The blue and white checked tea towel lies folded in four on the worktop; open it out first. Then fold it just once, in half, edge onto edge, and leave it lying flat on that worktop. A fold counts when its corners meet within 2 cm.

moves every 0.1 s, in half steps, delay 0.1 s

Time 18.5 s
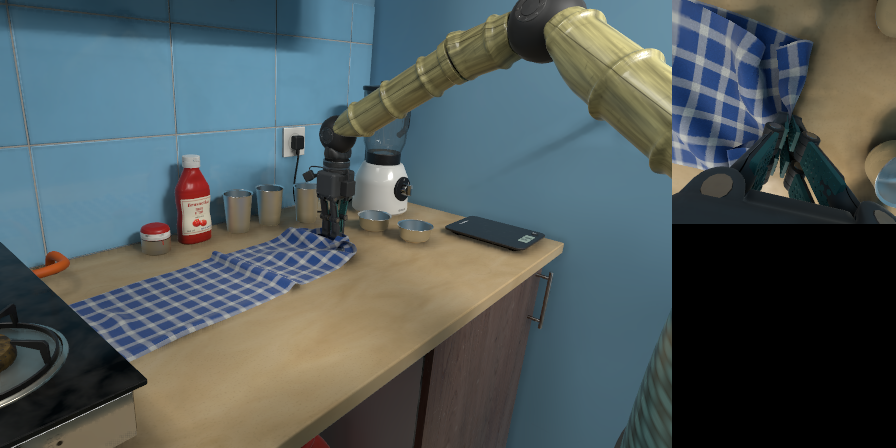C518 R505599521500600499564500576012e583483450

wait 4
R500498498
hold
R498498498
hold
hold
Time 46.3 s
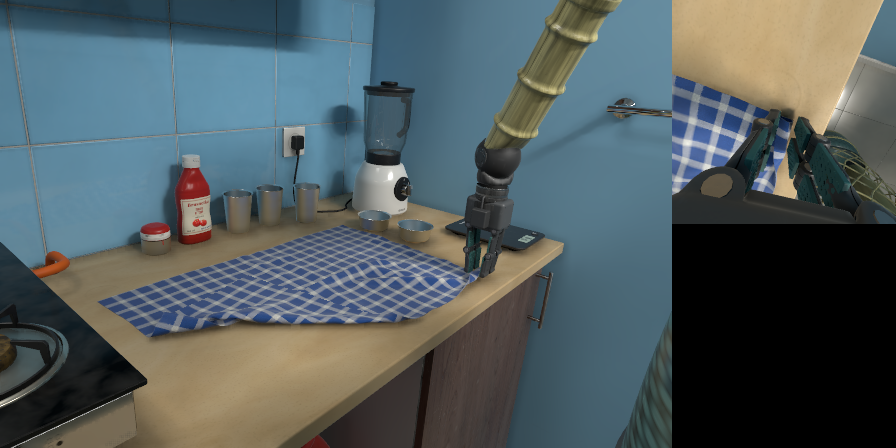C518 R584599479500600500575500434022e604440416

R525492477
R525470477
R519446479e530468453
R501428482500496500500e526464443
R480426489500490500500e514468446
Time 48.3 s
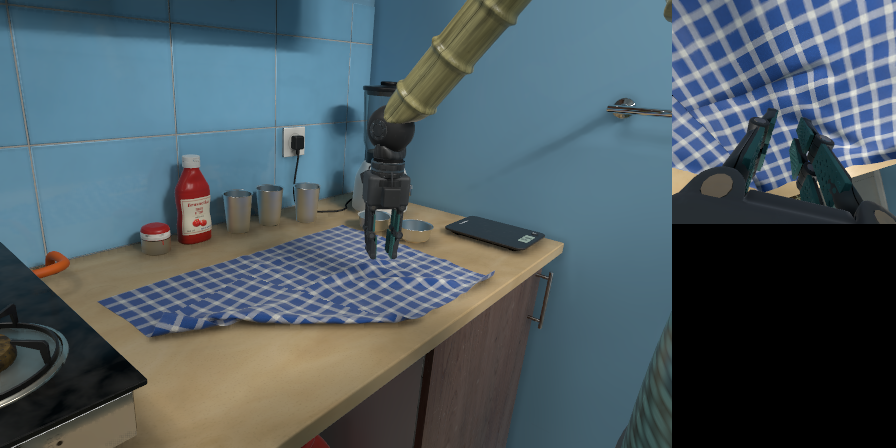C518 R523587467501600500598499522028e586443414

R410508491500464502500e461530521
R410506491500464502503
R410506491500464502500
R410508491500464502500
R410508491500464500500
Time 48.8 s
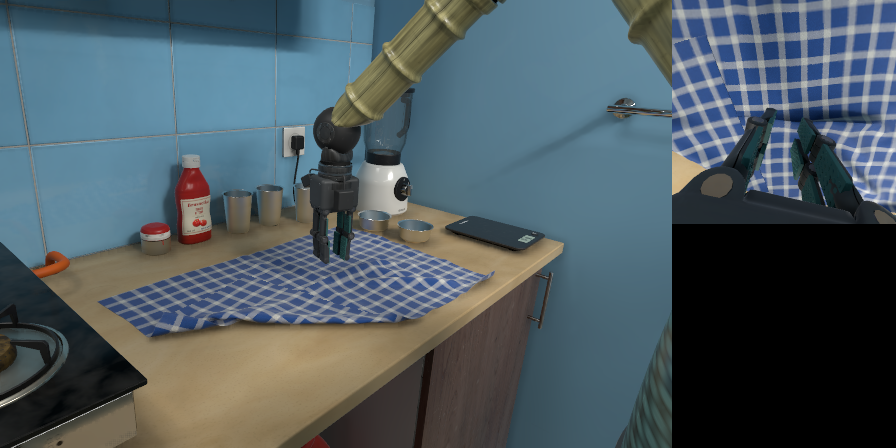C518 R501589465500600500586500550031e577450418

R410508491500464500500
R410508491500464502500
R410508491500464502500
R414506491500466502500
R430506492500472502500
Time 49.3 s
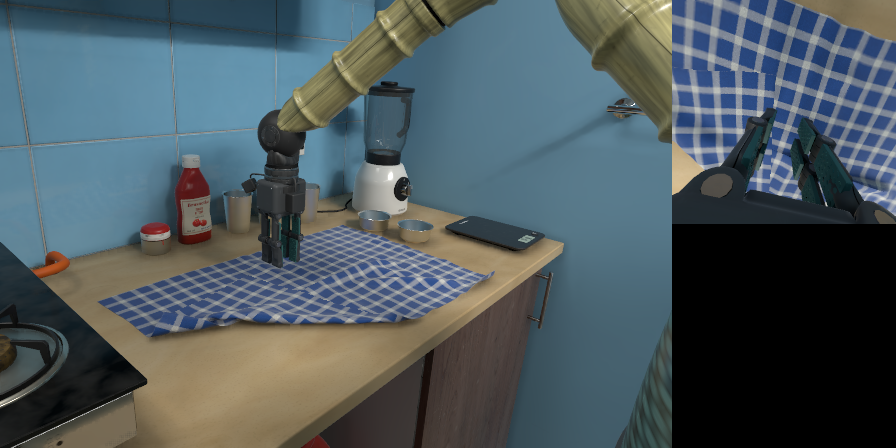C518 R477591463501600499565500576031e564461422

R452504496500482502500
R478500499500490502500
hold
hold
hold
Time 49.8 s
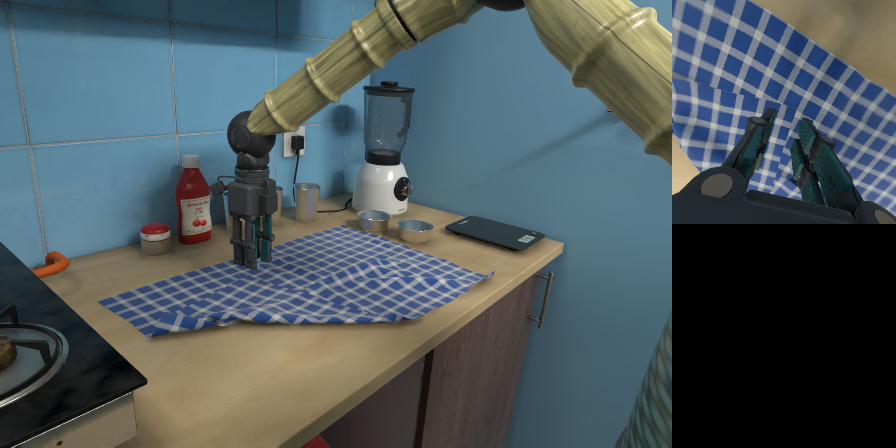C518 R466592462500600499552500586031e558467424

R500536498502498500500e492518510
R500564496502494500500
R500552498
R500516500
hold
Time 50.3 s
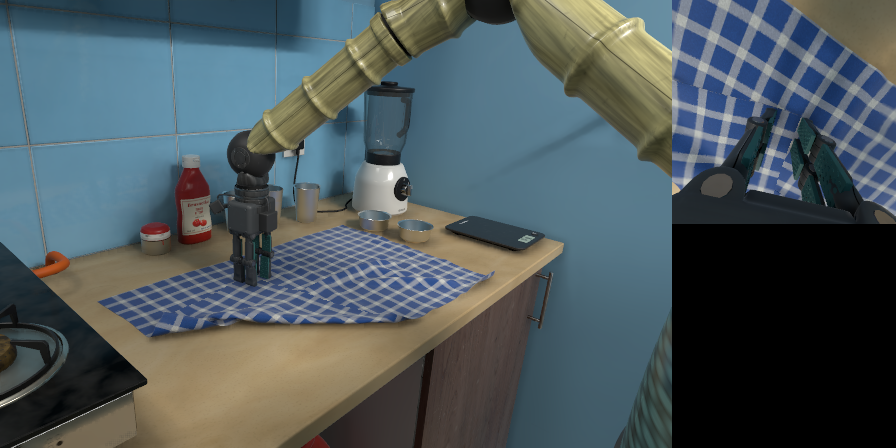C518 R465601462500600500549500587031e555471426

R500498498
hold
hold
hold
R500502498
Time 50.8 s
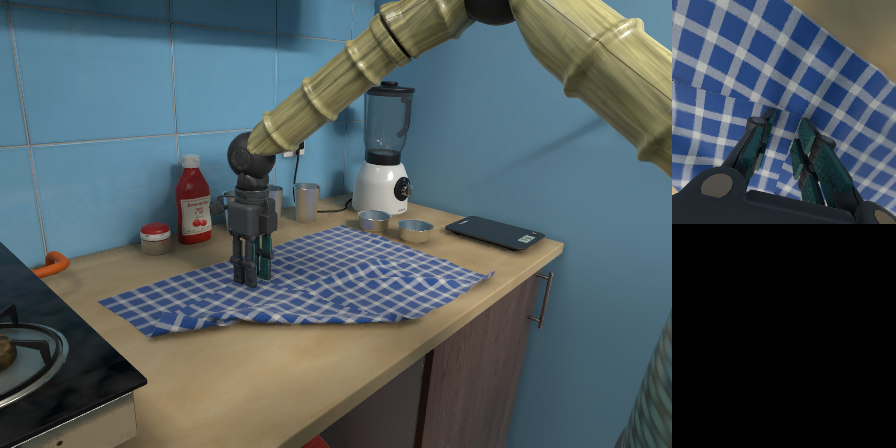C518 R465601462500600500550500587031e555471426

hold
R500506500
hold
R500504500
R500504498500500500493
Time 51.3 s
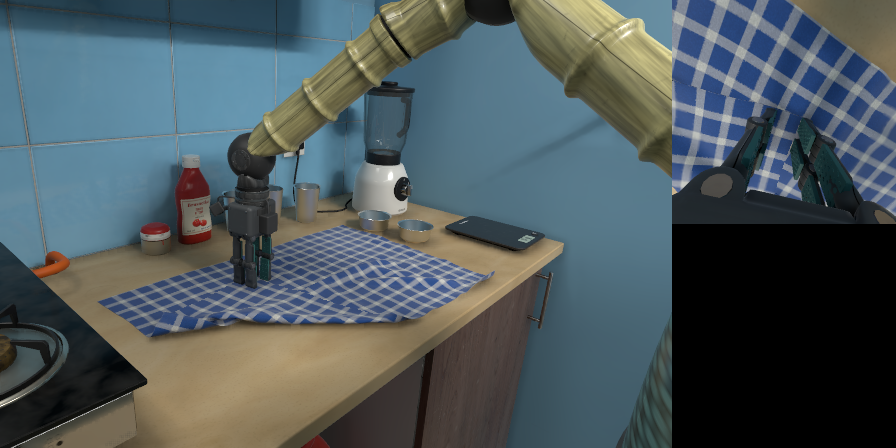C518 R465601461500600500550500587031e555472426

R498504494
R496504490500500500490
R494504488500500500490
R494506488500500500490
R494506486502500500493
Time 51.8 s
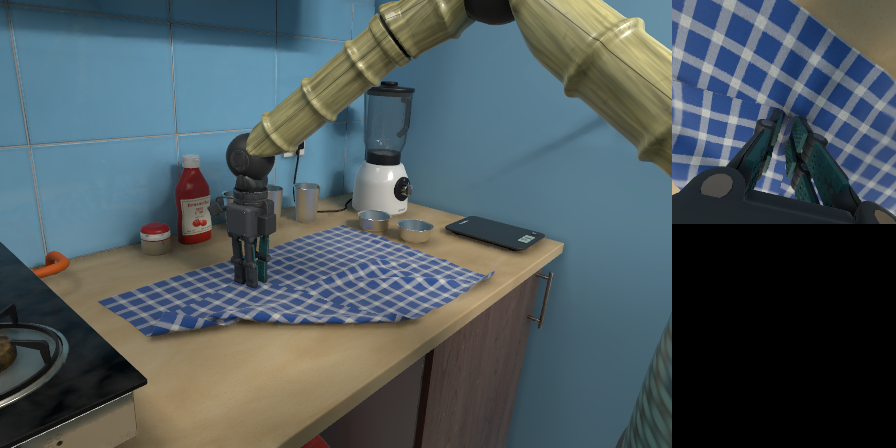C518 R464601460500600500550500587011e554471425

R494504488502500500495
hold
hold
hold
R502478494
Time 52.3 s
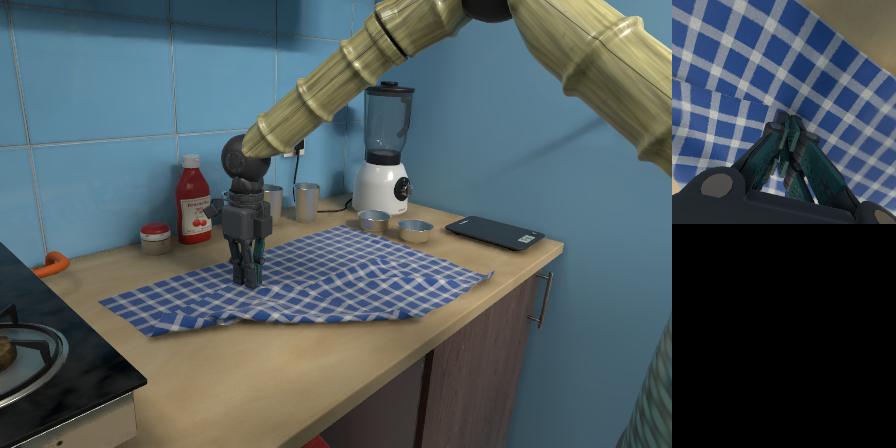C518 R464602458500600501549500587003e553471424

R504454488
R504440486
R504444488
R502468494
hold
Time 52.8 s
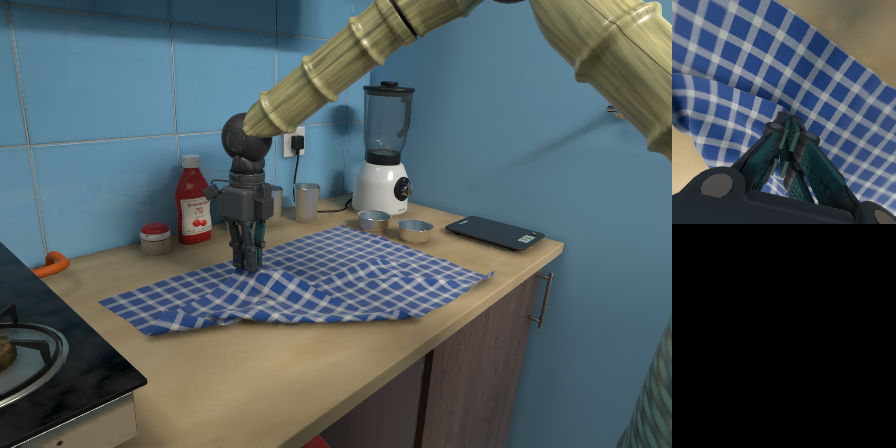C518 R464590455499600501549500587003e558464420

hold
hold
hold
hold
hold
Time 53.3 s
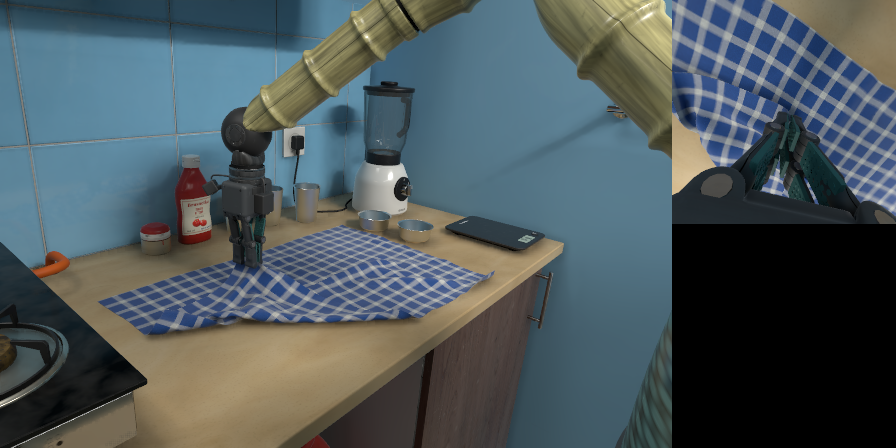C518 R464590455500600501549500587003e558464420

hold
R502478490498492498500
R505454480498482498500
R509432466500472500500
R510420452500466500500
R514420436500462500500e548458486
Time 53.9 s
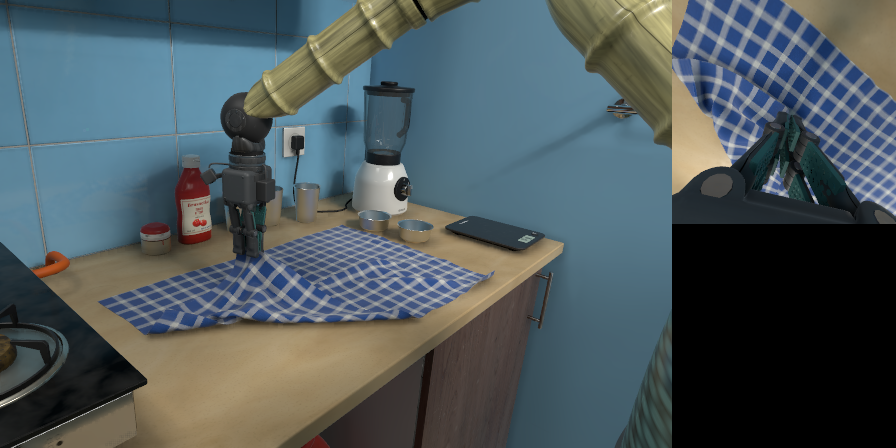C518 R465581451500600500539500592003e562459419

R518430423498462498500
R521442413498462500500
R521454403500464500500
R523470397500464500500
R525486393498464498500
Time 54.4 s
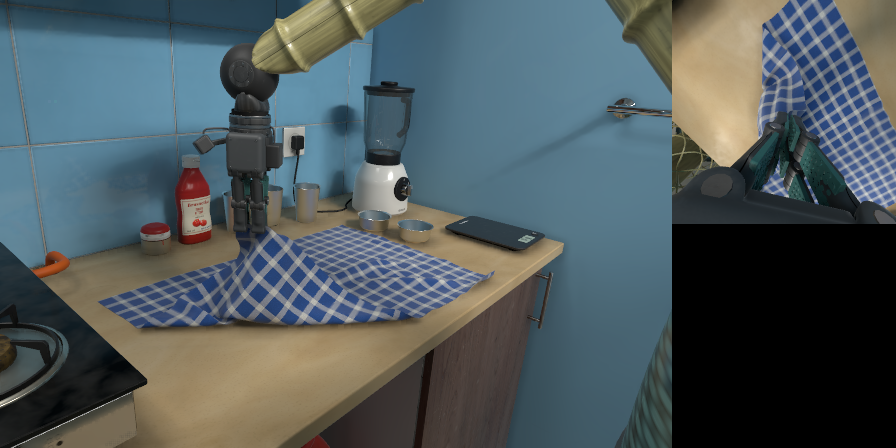C518 R470564430500600500505500600003e574447413

R525502393498466498500
R525512395498466498500e510486486
R525526395498466500500e502492490
R523538401498466500500e492496488
R523550405500466500500e480502489
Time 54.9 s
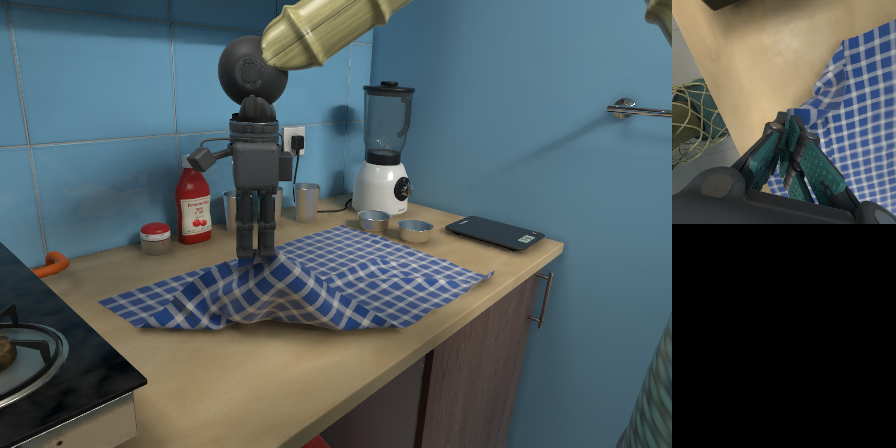C518 R477565402500600500473500596003e577442406

R521560409500466500500e472508491
R519570419498466500500e462516491
R516578427498466500500e452522494
R514586438498464500500
R512588450498464500500
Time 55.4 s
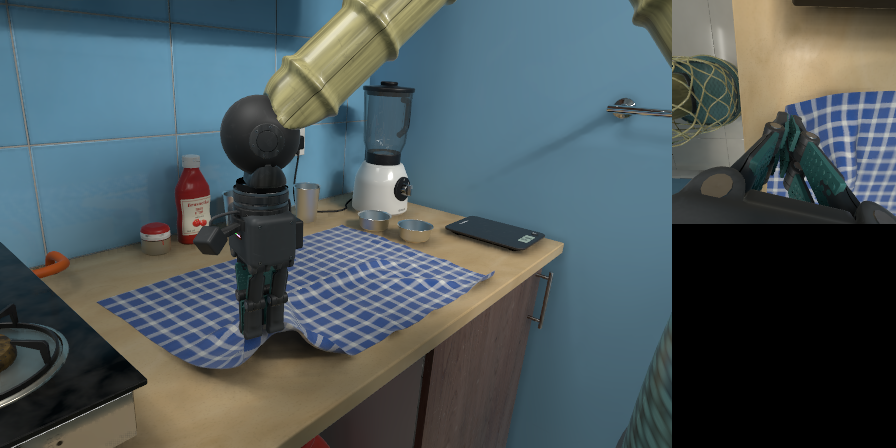C518 R482582379500600500444500583003e568444403

R509574466498472500500
R505552478500480500519
R504526490
hold
R500500500
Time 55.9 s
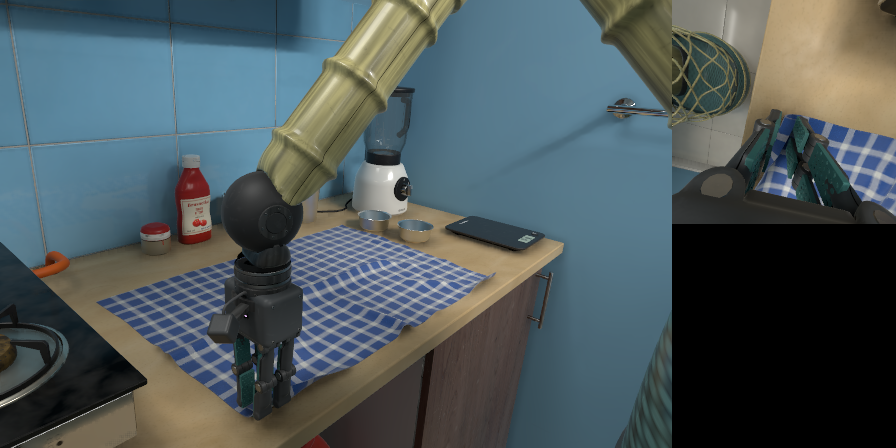C518 R484599370501600500426501568022e557450401

hold
hold
R506498494
R516498487
R521494481
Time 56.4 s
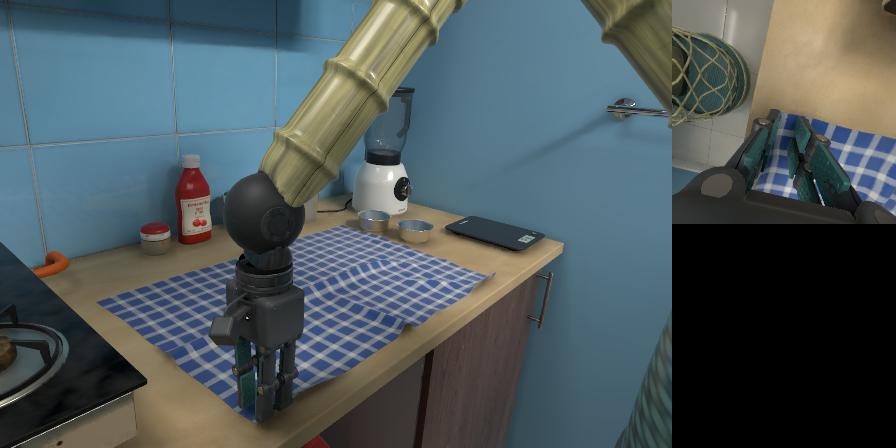C518 R486599369501600500426501568022e557450400

R523486477
R521454479
R518426489e560470512
R505424524
R490446562498500500503
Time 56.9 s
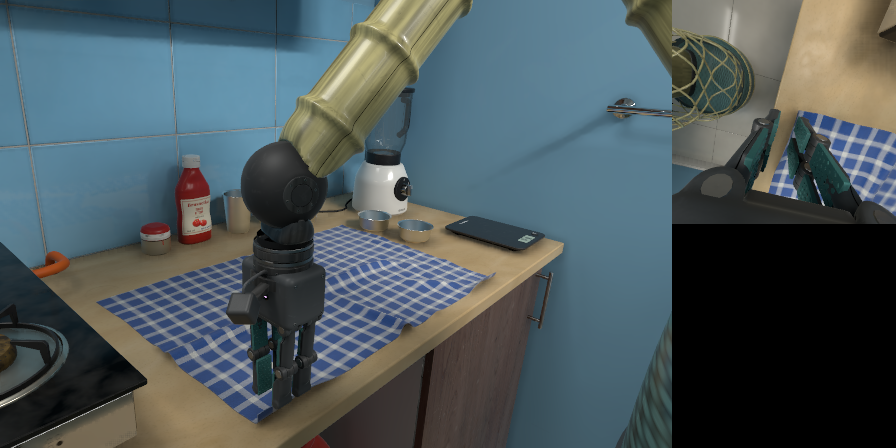C518 R490587365500600500426500568022e565444399

R477474589
R473498601
R473508605
R473510605502498500504
R473510607e508536552
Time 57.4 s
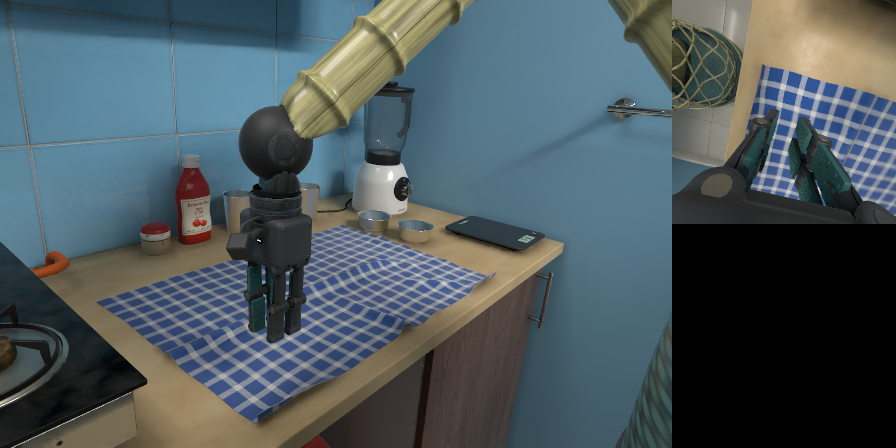C518 R484583390500600499426501568028e574448414

R473510605502500500500e506538552
R473510605
R473508605502500500503
R473508605
R473508605
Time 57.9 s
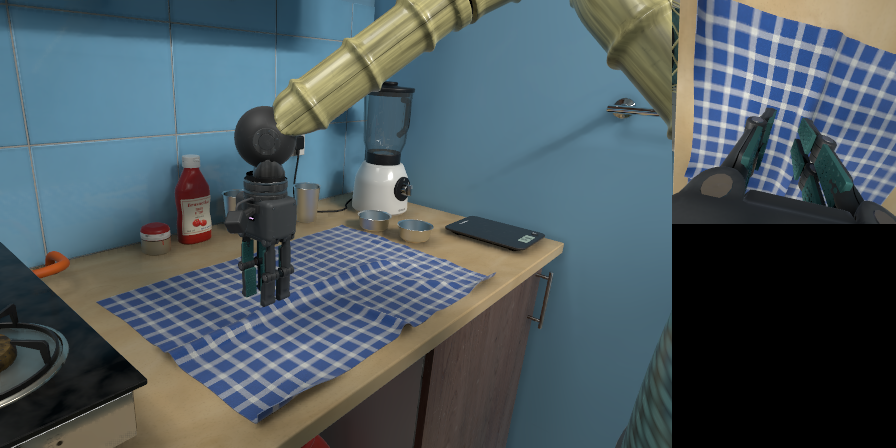C518 R477586422501600499426501567032e576461429

R473508605e501542540
R473510605502500502503
R473510605
R473508605
R473508603
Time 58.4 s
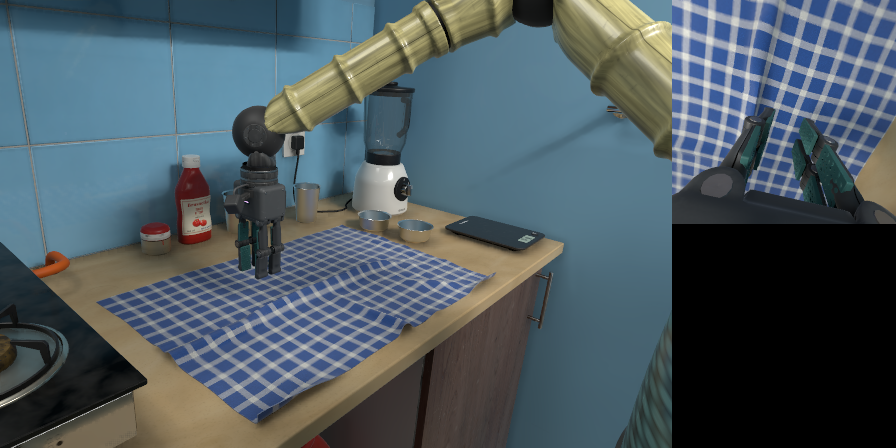C518 R471588448500600499426501567035e575470438

R471508603500500500504e485552531
R471508605e483554529
R473510605e479554523
R473510603502500502500e475554519
R473508599e470554515
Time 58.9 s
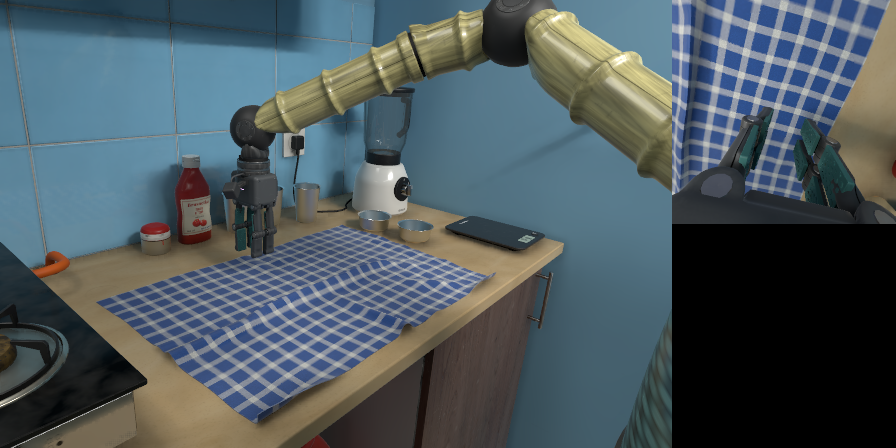C518 R464591476501600499426501567039e570484446

R477506579e474546509
R484504553502500500503e480534505
R491500524
hold
R500500500502500502500
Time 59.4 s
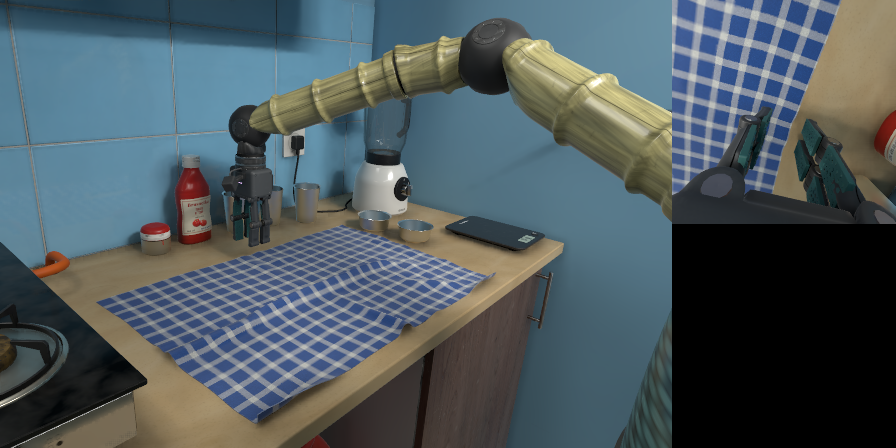C518 R459592492500600499426501567042e564496448

R500500500
hold
hold
hold
R500534498
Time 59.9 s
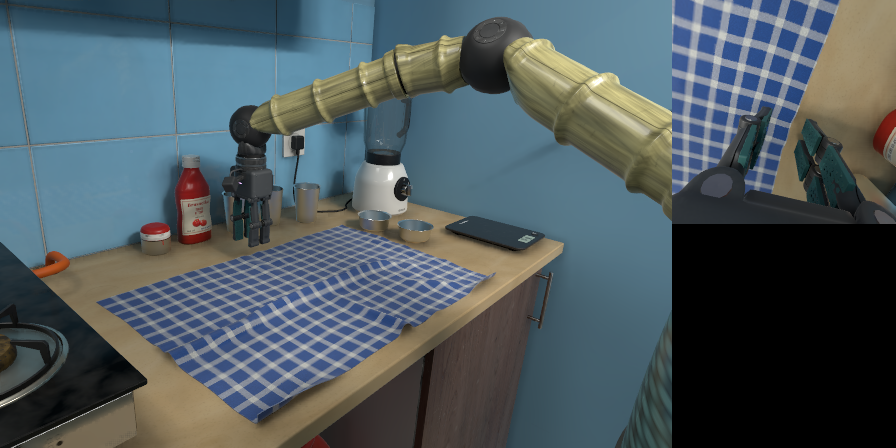C518 R459592492500600500426500567042e565495448

R502564498502500500500
R502552500
R500514500
hold
hold
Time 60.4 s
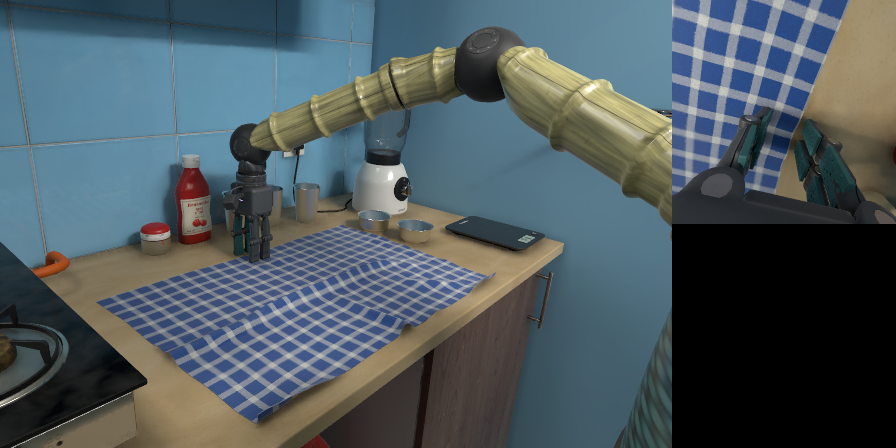C518 R460601492500600500426499567042e563499449

R500502500
R500504500
R500504498
R500504498
R500506500
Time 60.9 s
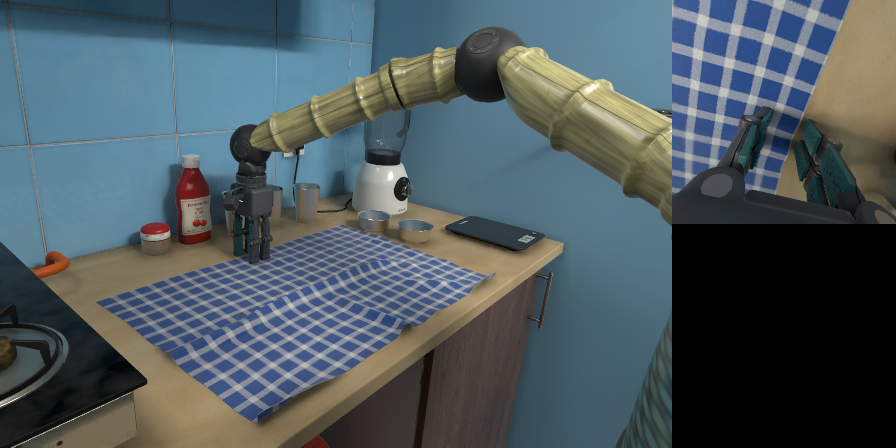C518 R460602492500600500426500567042e563499449

R500506500
R500506500500502500490
R498506502
R494506506500500500482
R492508508
R490506508500500500490
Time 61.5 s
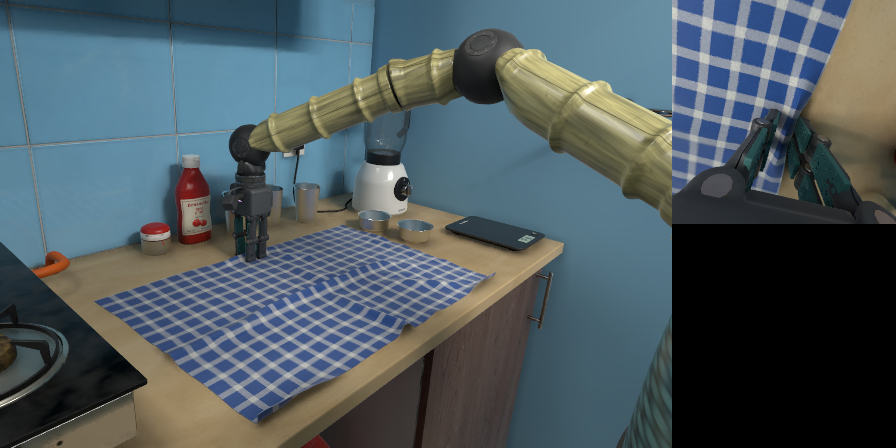C518 R459602493500600500426500568024e562500449

R492506506
R490506506502500500493
R488506508502500500493
R488504510500500500495
R492504506
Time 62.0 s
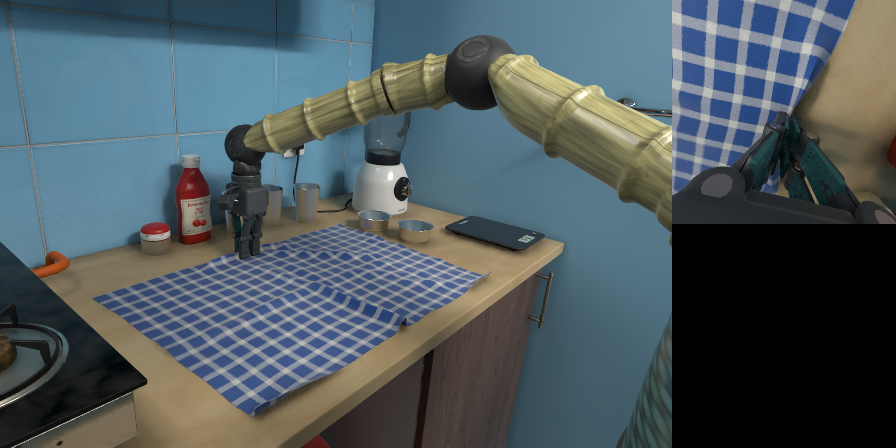C518 R457602495501600500426500568003e560502448

hold
hold
hold
R500504500
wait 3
R504478496
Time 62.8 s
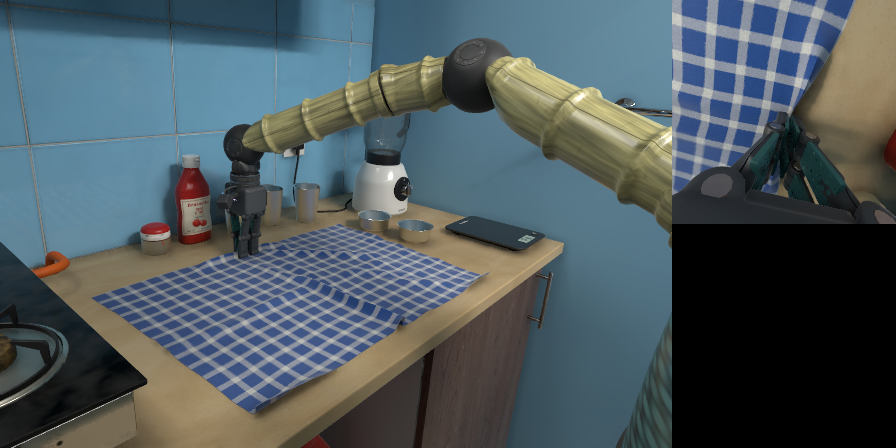C518 R456602495501600500426500568002e559503448

R508456492
R512440490
R512442490
R506466494500500500500
R500490498
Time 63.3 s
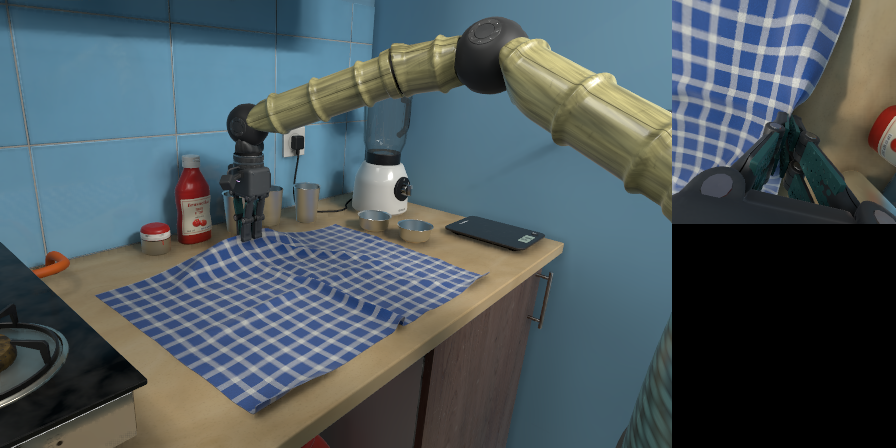C518 R458590493500600500426500568002e563496447

hold
hold
hold
R500498498
hold
hold
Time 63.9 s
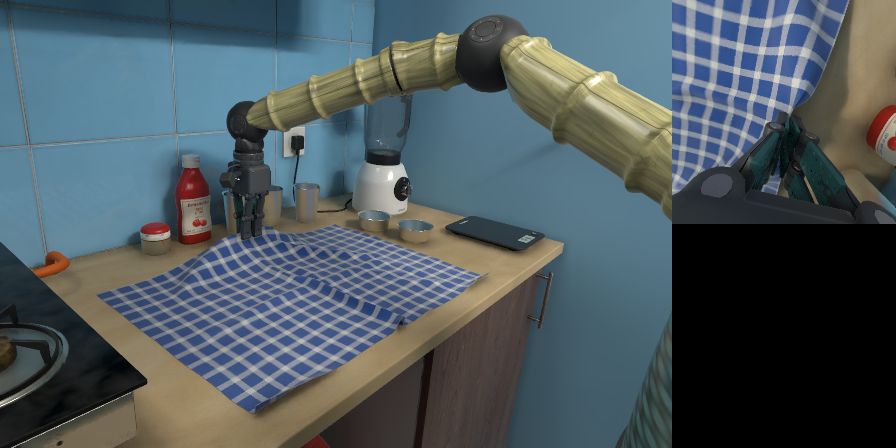C518 R458590493500600500426500568002e563495447

R502494498
R506476494
R512454490
R521428481
R529414471e546444493
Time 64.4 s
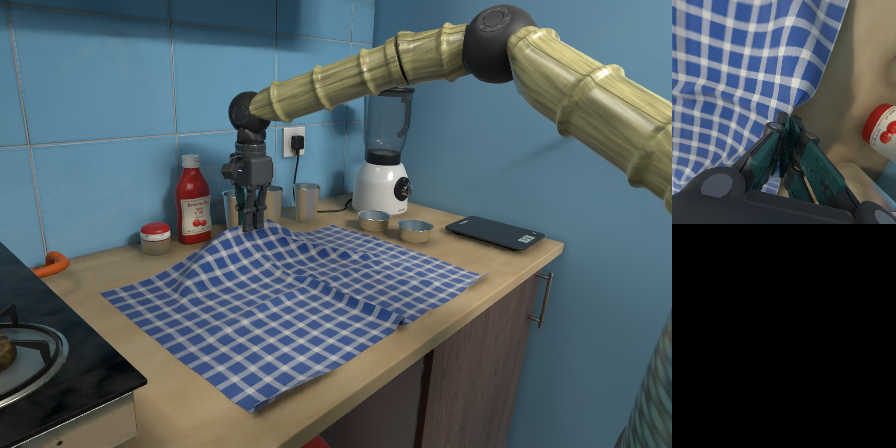C518 R461581491500600500426500568002e567488446

R539410465
R545416459
R552424452
R558432446
R564444442e576444488
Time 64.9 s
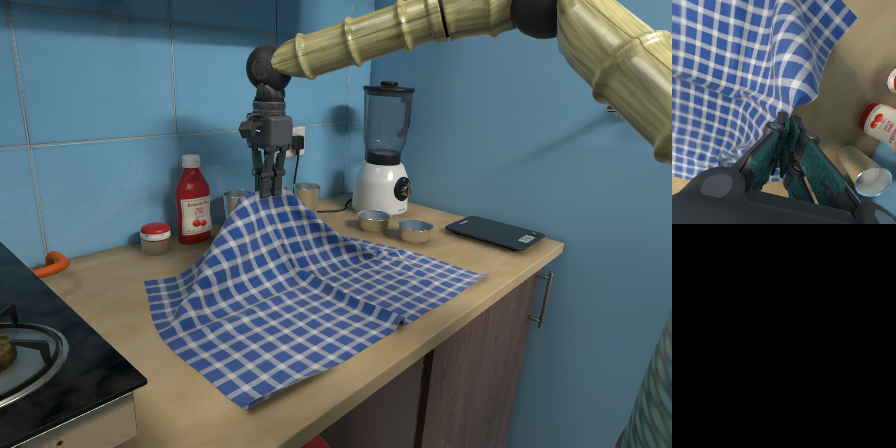C518 R472562481499600501426499568002e580474443

R570456438e580450489
R572470434e580454485
R574480432e578460485
R576492429e578466485
R576504431e574470488
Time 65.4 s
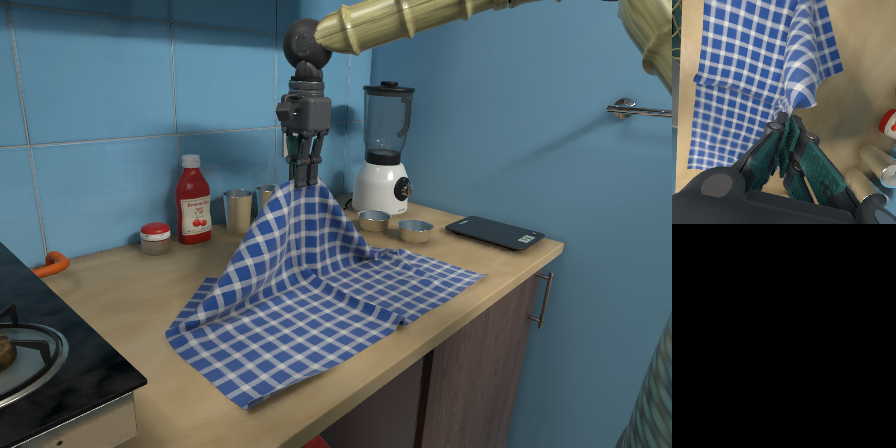C518 R491553464499600501426499568002e601460439

R576518433e568478490
R572530434e562484490
R570542436e554490492
R566550440e546492495
R560560444e534496499
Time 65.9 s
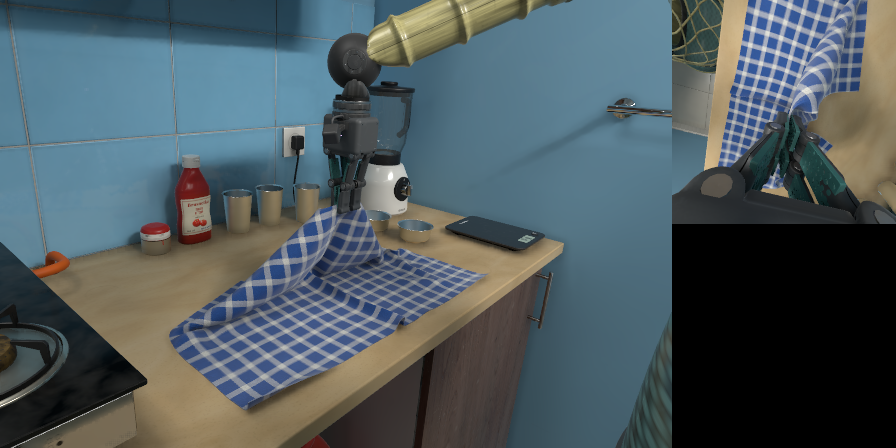C518 R510560446500600501426499568002e619454436

R556568448e522500501
R549576454e510504506
R543582461e498508508
R537588467e484510511
R529588473e474512511
